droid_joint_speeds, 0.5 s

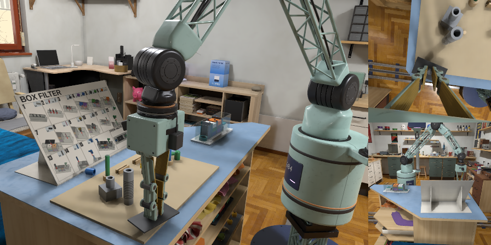R joints -30 43 99 0 38 65, 725 403 59, 0 0 -100, -57 -82 0, 16. Torso joints 31. Base. Camera 751 1013 465, -14 -95 -29, -99 13 6

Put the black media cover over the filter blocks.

[0.20, -0.26, 0.45, -0.01, -0.20, -0.27, 0.96, 0.000, 0.000, 0.000, 0.000]
